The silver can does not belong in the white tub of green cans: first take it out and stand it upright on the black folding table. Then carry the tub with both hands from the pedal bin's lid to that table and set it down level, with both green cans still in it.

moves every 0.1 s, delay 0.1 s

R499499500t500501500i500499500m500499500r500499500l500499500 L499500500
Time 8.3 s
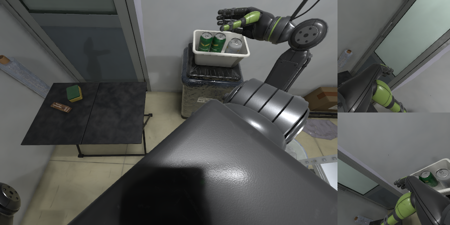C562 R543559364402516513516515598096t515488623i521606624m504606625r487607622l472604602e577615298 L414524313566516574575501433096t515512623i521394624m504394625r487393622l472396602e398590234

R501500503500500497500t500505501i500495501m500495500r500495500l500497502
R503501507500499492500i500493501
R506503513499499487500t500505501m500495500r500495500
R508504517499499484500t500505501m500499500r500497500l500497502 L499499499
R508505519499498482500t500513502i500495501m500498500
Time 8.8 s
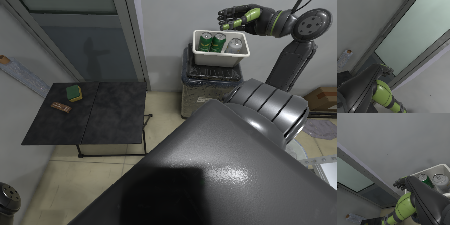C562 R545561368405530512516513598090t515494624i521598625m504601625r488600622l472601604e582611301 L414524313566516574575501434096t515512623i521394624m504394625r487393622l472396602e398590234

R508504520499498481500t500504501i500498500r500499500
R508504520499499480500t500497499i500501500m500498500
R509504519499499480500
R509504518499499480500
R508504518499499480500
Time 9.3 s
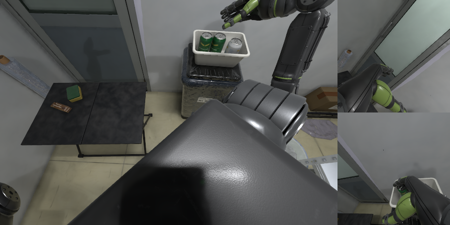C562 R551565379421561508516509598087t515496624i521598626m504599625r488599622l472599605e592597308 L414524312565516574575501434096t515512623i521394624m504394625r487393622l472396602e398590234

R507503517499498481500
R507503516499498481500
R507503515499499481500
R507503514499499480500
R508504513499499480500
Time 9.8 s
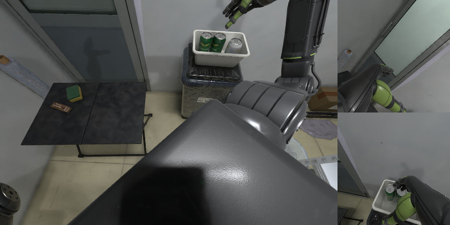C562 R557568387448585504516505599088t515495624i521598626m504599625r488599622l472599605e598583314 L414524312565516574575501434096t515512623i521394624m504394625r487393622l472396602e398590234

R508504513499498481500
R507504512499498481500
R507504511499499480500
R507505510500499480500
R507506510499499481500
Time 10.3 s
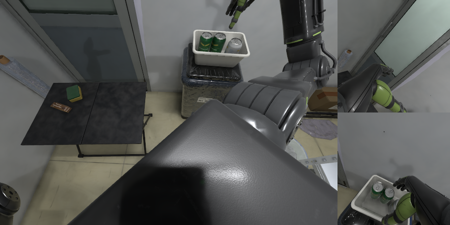C562 R562572394482598501514502599088t515495624i521598626m504599625r488599622l472599605e599572319 L414524312565516574575501434096t515512623i521394624m504394625r487393622l472396602e398590234

R507506509499499481500
R507506508499498481500
R507508507499498481500
R508509507499499480500
R508510507500499480500
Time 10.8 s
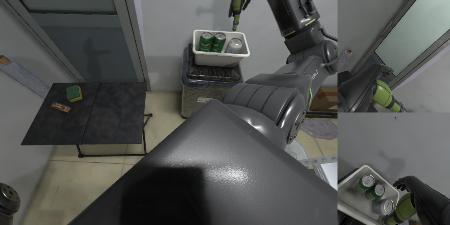C562 R568576399517598498511500599088t515495624i521598626m504599625r488599622l472599605e599564323 L414524312565516574575501434096t515512623i521394624m504394625r487393622l472396602e398590234

R508512506499499481500
R508515504499499482500
R508516503500498482500
R507517502500498485500
R506516501499499489500
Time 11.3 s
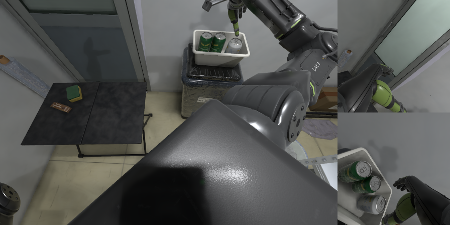C562 R574584402550587498508497600088t515495624i521598626m504599625r488599622l472599605e599560325 L414524312565516574575501434096t515512623i521394624m504394625r487393622l472396602e398590234

R504511500499500493500
R501504500
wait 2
R500499499
hold
R501504497501500501500
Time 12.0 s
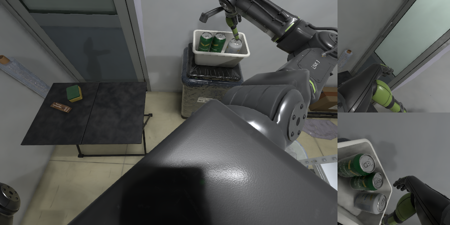C562 R576588402557582498507498600088t515495624i521598626m504599625r488599622l472599605e599560325 L414524312565516574575501434096t515512623i521394624m504394625r487393622l472396602e398590234

R504512494e506506491
R507519493501500501500e507508489
R508522495
R508523498500501501500
R507522500e502512493
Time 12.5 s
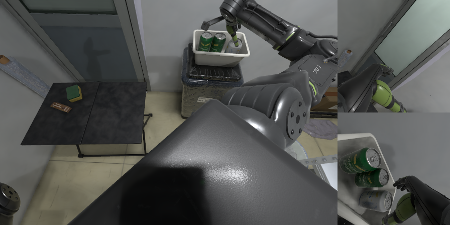C562 R579596400556583499508497600088t515495624i521598626m504599625r488599622l472599605e601563321 L414524312565516574575501434096t515512623i521394624m504394625r487393622l472396602e398590234

R506519499
R504515499t500502500m500499500r500499500l500501500
R503510499t500513500i500489500m500488500r500488500l501492503
R501503499t500513500l501491504
Rt500512500i500490500m500488500r500488500l500488503
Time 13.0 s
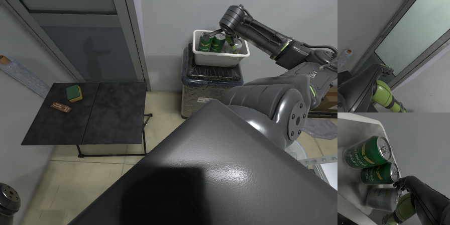C562 R582606400555583498508497600080t515500624i521595626m504595625r488595622l472596606e602567318 L414524312566516574575501434096t515512623i521394624m504394625r487393622l472396602e398590234

Rt500512500i500490500m500488500r500488500l500488501
Rt500512500i500494500m500492500r500488500l500489500
Rt500508500i500499500m500499500r500499500l500501499
Rt501522498i500493500m500497499r500504500
Rt502534493i499485499m500492498
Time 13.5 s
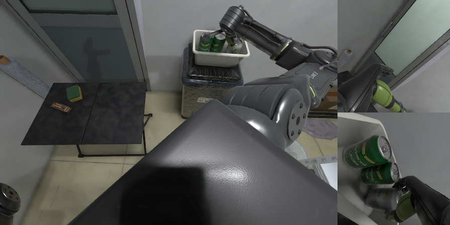C562 R582606400555583498508497600060t515510625i521586626m504584626r487579622l473579609e602567318 L414524312565516574575501434096t515512623i521394624m504394625r487393622l472396602e398590234

Rt502534492i499482498m500490497r500498500
Rt503534492i499480498m500486498r500495499l500498500
Ri499479498m501485498
hold
hold
R499498499
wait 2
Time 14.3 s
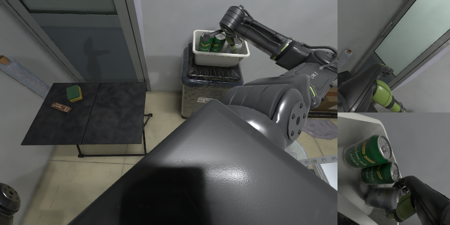C562 R582606400555583498508497600058t516513625i521586626m504586626r487580621l473582609e602567318 L414524312565516574575501434096t515512623i521394624m504394625r487393622l472396602e398590234

R500496500
R500485500
R499473499t500534491m500487497r501497500
R498464499
R499459499
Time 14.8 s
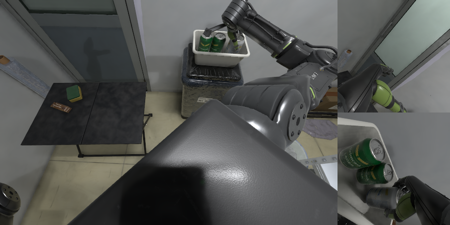C562 R582599399555583498508497600058t517513625i521586626m504585625r487579621l473582609e602567318 L414524312566516574575501433096t515512623i521394624m504394625r487393622l472396602e398590234

R499457499
R498458499501499500500
R497459497502497501500
R494462495504493502500e501497500
R489471493508490504500t499534492m501487498
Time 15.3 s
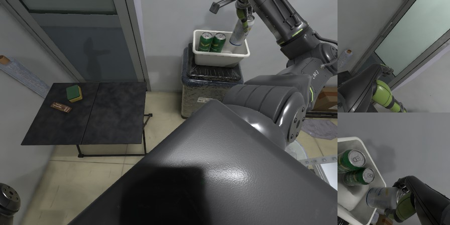C562 R581578399554584502505495600058t517513624i521586626m504585625r488580621l473582609e600565321 L414525312566516574575501434096t515512623i521394624m504394625r487393622l472396602e398590234

R484482492510488505500
R482490491511486507500
R480494490511486508500
R479497490511486508500
R477499490510486509500
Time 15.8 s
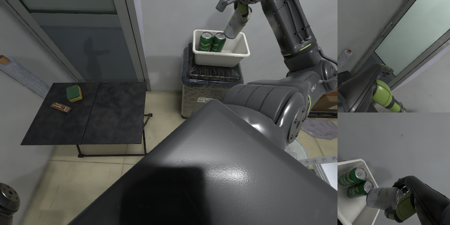C562 R571571396540587529483476595058t515513625i521586626m504585625r488580621l473582609e602573315 L414524312566516574575501433096t515512623i521394624m504394625r487393622l472396602e398590234

R476501490510486509500
R474502490509486509500
R472505490508486510500
R470506490508486510500
R467508490508485510500e495521480
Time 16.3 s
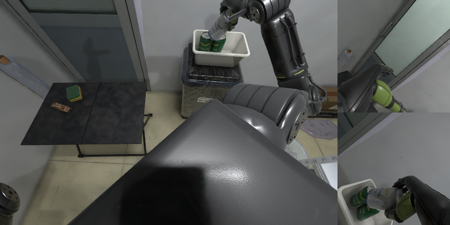C562 R557573392514585551466456583058t515513625i521586626m504585625r488580621l473582609e601586305 L414524312566516574575501433096t515512623i521394624m504394625r487393622l472396602e398590234

R465509490507484510500
R461511489506484510500
R457513489505484510500
R453514489504484509500
R451515490504485508500
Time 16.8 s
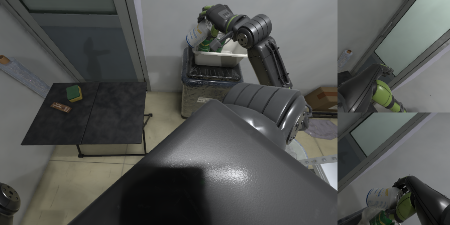C562 R535580387483578560454440565058t514512625i521585626m504585625r488580621l473582609e598597297 L414524312565516574575501434096t515512623i521394624m504394625r487393622l472396602e398590234

R450516490503486506500
R450517491502487504500
R450517491501488502500
R449517492500489501500
R449516492499490500500
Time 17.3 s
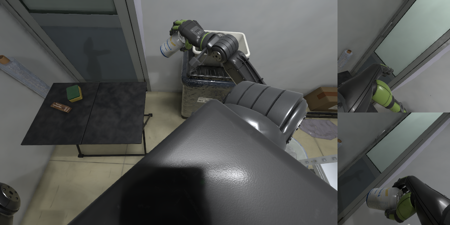C562 R507589381462574556444434550058t514512625i521585626m504585625r488580621l473582609e592602299 L414524312565516574575501434096t515512623i521394624m504394625r487393622l472396602e398590234

R449516493499491498500
R449517493500493496500
R449517493500494494500
R448517494500494493500
R448516494500495492500
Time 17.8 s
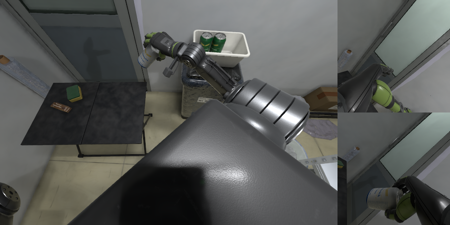C562 R479599377460577549433438542058t514512625i521585626m504585625r488580621l473582609e578608311 L414524312565516574575501434096t515512623i521394624m504394625r487393622l472396602e398590234

R448517494500497490500
R448517495500497488500t503535491r500497500
R448517495500498487500
R448517496501499485500
R447518495501500484500
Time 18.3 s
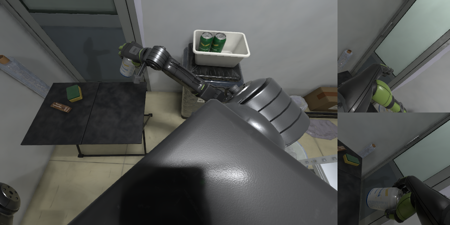C562 R451610374474584547419454537058t515512625i521585626m504585625r487579622l473582609e552612322 L414525313565516574575501434096t515512623i521394624m504394625r487393622l472396602e398590234

R448518496502501483500
R450519496502501482500
R452519496503501481500
R455519496503502481500e443479502
R461520498503502482500e450475503
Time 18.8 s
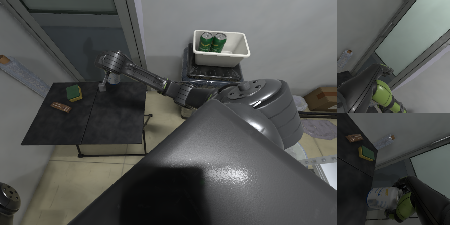C562 R424621371503586551409482536058t515512624i521586626m504585625r487579622l473582609e519609324 L414525312565516574575501434096t515512623i521394624m504394625r487393622l472396602e399590234

R473523500502501487500e465482499
R486525500501500492500
R495523500501500496500
R500518500
R502510500
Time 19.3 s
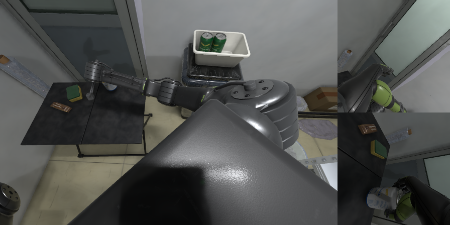C562 R414634371518583553407497536058t516513624i521586626m504585625r487579622l473582609e503602323 L414524312566516574575501434096t515512623i521394624m504394625r487393622l472396602e399590234

R501502500
hold
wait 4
R502498499
hold
hold
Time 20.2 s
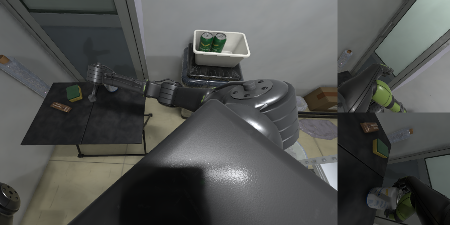C562 R415636371518583553407497537058t516513624i521586626m504585625r487579622l473582609e503603322 L414524312566516574575501434096t515512623i521394624m504394625r487393622l472396602e399590234

hold
R500499500t500534491r501498500
R500501500
R500503499
R501504499
R501504499
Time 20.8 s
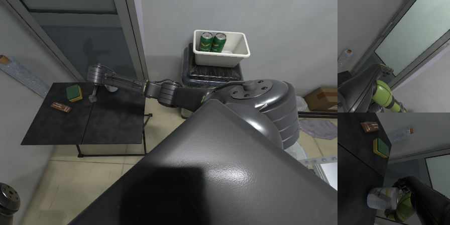C562 R415637371518583553407497537058t515512624i521586626m504585625r488580622l473582609e503603322 L414524312566516574575501434096t515512623i521394624m504394625r487393622l472396602e399590234

R500504500
R500504499
R501498499
hold
R501498500
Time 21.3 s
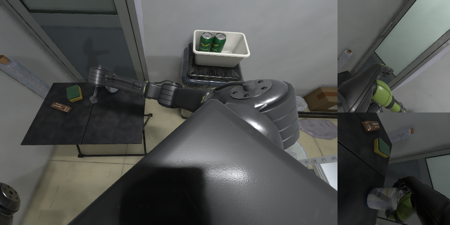C562 R414638371518583553407497537058t514512624i521585626m504585625r487580622l473582609e503603322 L414524312566516574575501434096t515512623i521394624m504394625r487393622l472396602e399590234

hold
Rt503535492r501496500
hold
R501499500t502527495i499485498m501490498r500497500
Rt500509499i500495500m500497500r500499500
R500499499t499499500i500501500m500501500r500502500l500501500
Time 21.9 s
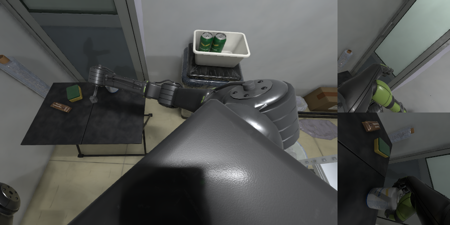C562 R415638371518583553407497537059t514512624i521585626m504585625r487580622l473582609e503603322 L414524312566516574575501434096t515512623i521394624m504394625r487393622l472396602e399590234

Rt499497500i500503500m500503500r500504500l500504500
Rt500496500i500505500m500505500r500506500l500506500
Rt501485499i500511500m500513500r500514499l500511498
Rt501488500i500508500m500508500
R501499500t501494500i499501500m500502500r500507500l501504499
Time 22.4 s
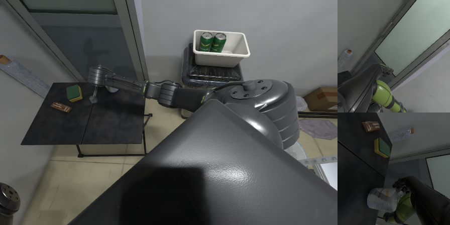C562 R415638371518583553407497537080t514500624i522595626m504596626r487591622l472592608e503603322 L414524312566516574575501434096t515512623i521394624m504394625r487393622l472396602e399590234

Rt500501500
Rt500502500l500501500
Rl499502499
hold
hold
R500487496 L506502501502502504500t500489501i500511501m500512500r500512500l500509504
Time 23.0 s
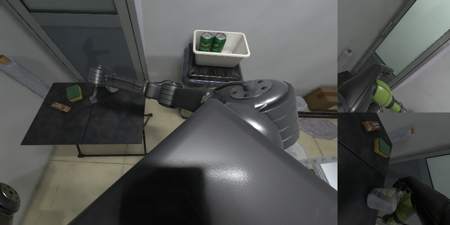C562 R415638371518583553407497537081t515499624i521594626m504595626r487595622l473593608e503603322 L414524312566516574575501434096t515512623i521394624m504394625r487393622l472396602e399590234

R498475492 L512506504503504508500
R497467490 L518509506505505511500t500486500i500513500m500512500r500511500l500506503
R499465491499501501500 L521511507506506514500t500488500i500511500m500512500r500512500l501508503
R509465498497505502500 L522513507507507515500t500487500i500512500m500512500r500512500l501519503
R521468506495511504500t500507500i500496499m500495499r500495500l500494501 L521513507507507515500t500486500i500512500m500512500r500512500l500518502
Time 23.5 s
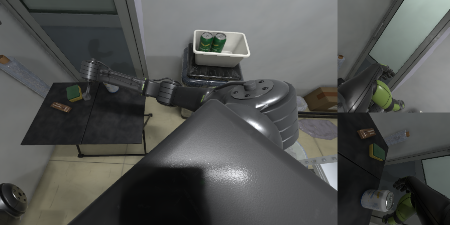C562 R414626368518583553407496537081t515499624i521594626m504595626r487595622l473592608e502601323 L420529315568522570568517429070t515496624i521411625m504410625r488409622l472406607e401594234

R533473516493514505500t500513500i500490499m500489499r500489500l500487501e515494516 L521513508507507515500t500488500i500512500m500512500r500512500l500512500
R542477521492515506500t500513500i500489500m500488500r500489500e524492522 L522512508507508516500t500498500i500502500m500501500r500506500l500501500
R547479524492515505500t500512500i500487500m500488500r500489500l499493499e527495519 L522513508507508516500t501487498i500507499m500503499r500506500l500501500
R547481523492514505500t500511500i500488500m500488500r500488500e525498514 L522513508507507515500t500498500i500503500m500504500l500501500
R547484523493513505500t500503500i500498500m500499500r500494500 L522513508507507515500t500498500i500503500m500505500
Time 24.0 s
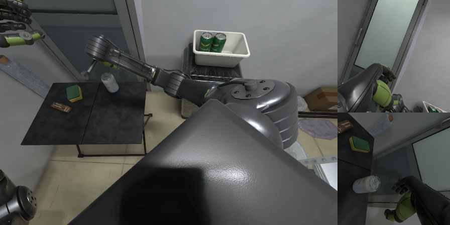C562 R432613375521590537419494558053t515513624i521581625m504581625r487582622l473579609e511599331 L432537319569533564549544425042t515480624i521425625m504422625r488425622l472423609e404599232

R548485523493513505500t501514498i500494499m500497499r500495499l500497500 L522513508507507515500t500498500i500502500m500501500
R549485523493512505500t500503500i500497500m500496500 L522513507507507515500t501484497i500509499m500503499
R548485522493512505500t501508499i500494500m500496500r500498500 L522513507506507515500t500501500i500499500m500501500
R549487522494512504500t500496501i500500501m500498501 L523513508507507516500i500497500
R549488521494511504500m500499500 L523513508507508516500
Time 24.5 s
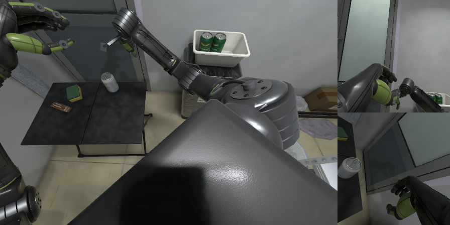C562 R457605388518596520435496576033t515525624i521572625m504573625r487573621l472575609e525598336 L443545324566545560524564427024t516469623i521432625m504428625r488427622l472425609e405600232

R549487521494510505500 L523514507507508515500
R550487520494510506500 L524514507507507515500
R550488520494510505500 L525514507507507515500e495491505
R550488519494510505500 L526514508507507515500e492487505
R550489519494510505500 L525515508507507516500e497490508
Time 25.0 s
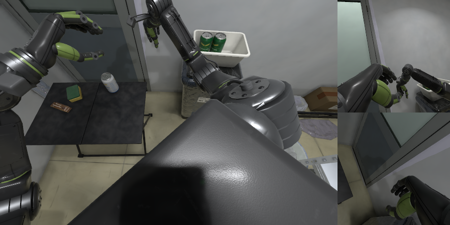C562 R484599399511599505452501588036t515521624i521572626m504572625r487573622l472575609e538596339 L456553329559556558493575434035t515478624i521428625m504428625r488427622l472425609e405598235

R551489518495510505500 L526515507507507516500e498488510
R551490518495510505500 L528515507506507515500e495485511
R551490517495509506500 L528515508506507515500
R551490517496509506500 L529516508507508515500
R552490517496509506500 L529515508507508515500
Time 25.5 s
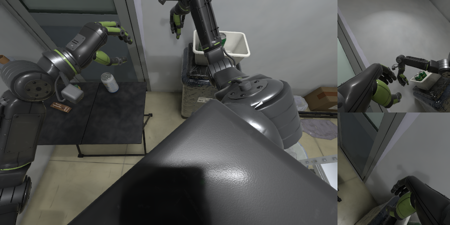C562 R510595409500600493468507594036t515521624i521572626m504572625r487573622l472575609e551591341 L470562334548565558463575446035t515478624i521428625m504428625r488427622l472425609e403591240

R552491516496509505500 L530516508507507515500
R552492515496509505500 L531517509507507516500
R552492514497509506500 L533518510507507516500
R553493514497509506500 L534518510507507516500
R553494513497509506500 L535519509507507515500e516488521
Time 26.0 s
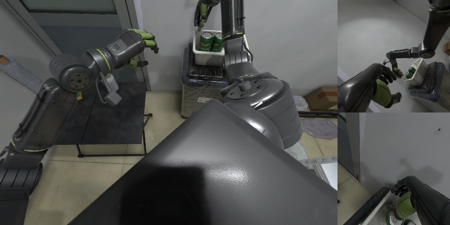C562 R538591418487598486483512598036t515521624i521572626m504572625r487573622l472575609e561584342 L486572340536571561435566462035t515478624i521428625m504428625r488427622l472425609e409587250

R553494512498509506500 L535520510507507515500e512478522
R553496511498509506500 L535521511507507515500e510467525
R553498511498510506500 L534522512507507515500e512461526
R550501509498510505500 L530523512506506514500e518467524
R546503507499510505500 L525522512506506513500e522480519
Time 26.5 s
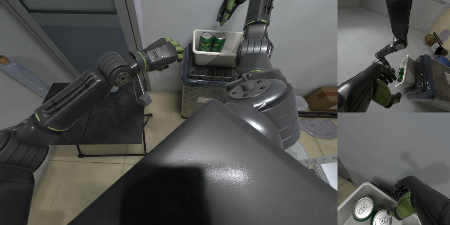C562 R566589426473595484498516599036t515521624i521572626m504572625r487573622l472575609e570573343 L505584346524571566414548480035t515478624i521428625m504428625r488427622l472425609e415574263

R533508503499508505500 L517519510505505510500e520490514
R519510500498507503500 L509514507504503507500e514494509
R507507499499504501500 L503508503502501504500e508497505
Le504499502
hold
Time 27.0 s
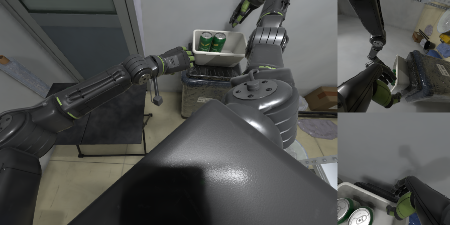C561 R580591431463592486511520597036t515521624i521572626m504572625r487573622l472575609e572562346 L511591355517570569406533490035t515478624i521428625m504428625r488427622l472425609e421565273

L500498499
hold
hold
L500498498
R498499497
hold
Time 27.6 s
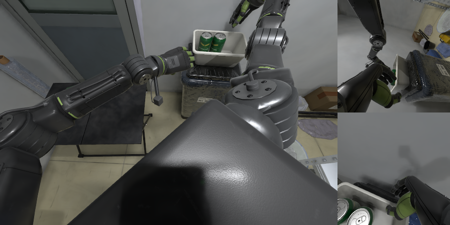C561 R580591431464592486511519598036t515521624i521572626m504572625r487573622l472575609e572563346 L512591355517570569406533490035t515478624i521428625m504428625r488427622l472425609e421565273

hold
hold
R493504498500499499500
R488512497499498497500 L500498499
R487518496
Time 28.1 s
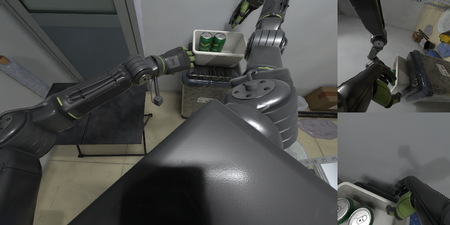C561 R579592430464592486511519598036t515521624i521572626m504572625r487573622l472575609e572565345 L512591355517570569406533490035t515478624i521428625m504428625r488427622l472425609e421565273

R490520495500499498500
R493521495 L500499499
R494521495
R495517495
R496512496t500506500i500493500m500494500r500494500l500495500
